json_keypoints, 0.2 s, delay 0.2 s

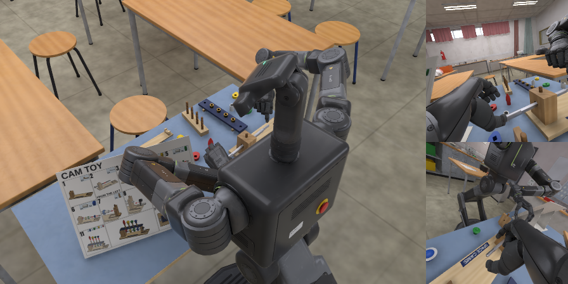R 370 -405 877, -29 7 -95, -47 86 21, 36, tips 15 12 125, 15 81 126, 7 44 74, -10 40 66, -21 39 60. L 344 -136 861, 43 -53 -73, -87 -2 -49, 41, tips 15 -19 125, 21 -75 125, 4 -75 126, -12 -76 122, -27 -78 109. Base. Camera -318 509 1878, 52 -47 -72, -67 -74 0
{"right": {"points": [404.6, -413.8, 991.3, 382.7, -429.2, 871.0, 356.6, -381.3, 882.6], "thumb": [14.9, 11.5, 124.6], "index": [15.3, 80.7, 125.7], "middle": [6.5, 43.8, 74.0], "ring": [-9.7, 40.4, 66.0], "little": [-21.4, 38.6, 59.7]}, "left": {"points": [293.0, -72.2, 949.3, 317.2, -136.9, 846.4, 370.9, -135.4, 876.5], "thumb": [15.1, -18.7, 124.6], "index": [20.9, -75.4, 125.2], "middle": [4.1, -75.1, 125.6], "ring": [-12.4, -75.7, 121.7], "little": [-27.2, -78.2, 109.2]}, "base": [0.0, 0.0, 0.000]}

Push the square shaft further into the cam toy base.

{"right": {"points": [409.1, -454.0, 979.5, 375.6, -460.9, 862.2, 366.7, -416.3, 871.3], "thumb": [14.8, 17.2, 124.6], "index": [15.3, 71.7, 125.7], "middle": [6.5, 43.8, 73.9], "little": [-21.1, 38.7, 59.1]}, "left": {"points": [298.3, -59.6, 914.0, 331.4, -132.3, 819.4, 381.6, -130.2, 855.5], "thumb": [15.1, -18.5, 124.6], "index": [20.9, -75.9, 125.2], "middle": [3.6, -75.2, 125.4], "ring": [-12.5, -75.6, 121.6], "little": [-27.2, -78.6, 109.1]}, "base": [0.0, -0.2, 0.000]}
